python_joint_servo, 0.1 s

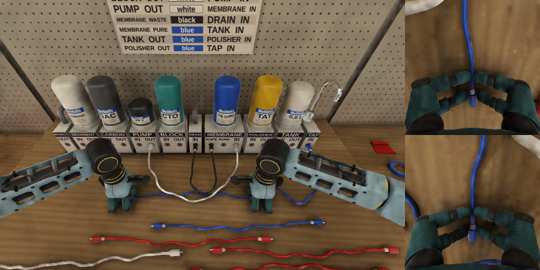R joints 55 48 -76 110 64 -86 61, 415 -170 -8, 0 0 -100, 100 -1 0, 2, tips 19 -8 109, 19 10 109, -19 15 109, -19 -14 109. L joints 52 58 -72 111 67 -83 51, 417 238 -7, 0 0 -100, -100 1 0, 2, tips 19 8 109, 19 -10 109, -19 -15 109, -19 15 109. Torso joints 706. Base. Head 0 45. Camera 132 0 569, 71 0 -71, 0 -100 0
right.servo_j([0.967, 0.834, -1.324, 1.924, 1.124, -1.508, 1.066])
right.gripper.move(0.002)
right.move_thumb(0.019, -0.008, 0.109)
right.move_index(0.019, 0.010, 0.109)
right.move_middle(-0.019, 0.015, 0.109)
right.move_ring(-0.019, -0.014, 0.109)
left.servo_j([0.910, 1.020, -1.252, 1.942, 1.169, -1.450, 0.885])
left.gripper.move(0.002)
left.move_thumb(0.019, 0.008, 0.109)
left.move_index(0.019, -0.010, 0.109)
left.move_middle(-0.019, -0.015, 0.109)
left.move_ring(-0.019, 0.015, 0.109)
torso.move(0.706)
base.move(0.000, 0.000, 0.000)
head.move(-0.001, 0.785)

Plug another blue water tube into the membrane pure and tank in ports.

right.servo_j([0.964, 0.830, -1.327, 1.915, 1.122, -1.504, 1.063])
right.gripper.move(0.000)
right.move_thumb(0.019, -0.007, 0.110)
right.move_index(0.019, 0.008, 0.108)
right.move_middle(-0.019, 0.013, 0.108)
right.move_ring(-0.019, -0.012, 0.108)
left.servo_j([0.908, 1.015, -1.255, 1.933, 1.166, -1.448, 0.882])
left.gripper.move(0.000)
left.move_thumb(0.019, 0.007, 0.108)
left.move_index(0.019, -0.006, 0.107)
left.move_middle(-0.019, -0.011, 0.107)
left.move_ring(-0.019, 0.011, 0.107)
head.move(0.000, 0.782)
